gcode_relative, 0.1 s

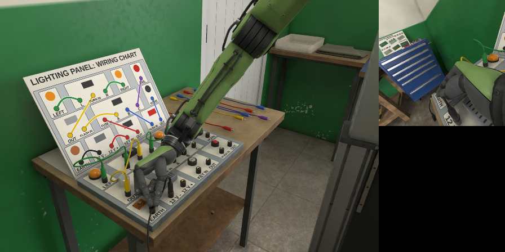R 289 -472 868, 64 52 -57, 63 -77 1, 0, tips 16 41 125, 17 53 126, 6 43 74, -10 40 66. Camera 693 -148 1332, -77 -44 -47, -50 87 1

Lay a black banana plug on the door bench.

G91 G1 X0.0 Y0.4 Z-0.8 A0.0 B0.0 C-0.2 S0.4
M100 (thumb) -0.2 2.2 -1.0
M100 (index) 0.1 -1.1 -0.1
